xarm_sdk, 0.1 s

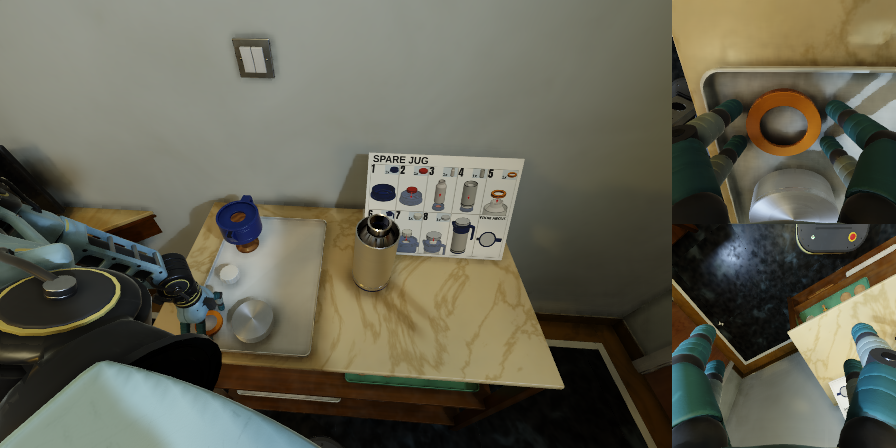R 365 -302 419, 0 0 -100, 0 100 0, 112, tips 19 -66 131, 19 66 131, -19 66 131, -19 -66 131. L 194 488 18, 0 0 -100, 87 50 0, 70, tips 19 43 131, 19 -43 131, -19 -43 131, -19 43 131. Base. Head 34 48. Camera 117 45 737, 55 37 -74, 56 -83 0
right.set_servo_cartesian([365.3, -302.2, 418.6, 180.0, -0.1, 180.0])
right.set_gripper_position(850)
right.move_thumb(18.6, -65.8, 131.2)
right.move_index(18.6, 65.7, 131.2)
right.move_middle(-18.6, 65.7, 131.2)
right.move_ring(-18.6, -65.7, 131.2)
left.set_servo_cartesian([194.4, 488.4, 18.1, 179.9, -0.2, 119.7])
left.set_gripper_position(532)
left.move_thumb(18.6, 43.2, 131.3)
left.move_index(18.6, -42.9, 130.9)
left.move_middle(-18.6, -43.3, 130.9)
left.move_ring(-18.6, 42.7, 131.2)
base.move(0.0, 0.0, 0.0)
head.move(34.1, 47.9)

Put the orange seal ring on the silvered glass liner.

right.set_servo_cartesian([365.1, -302.3, 418.7, 179.9, 0.0, 180.0])
left.set_servo_cartesian([194.6, 488.6, 18.1, 179.8, -0.2, 119.7])
left.set_gripper_position(518)
left.move_thumb(18.6, 40.8, 131.3)
left.move_index(18.6, -40.5, 131.0)
left.move_middle(-18.6, -40.9, 130.9)
left.move_ring(-18.6, 40.4, 131.2)
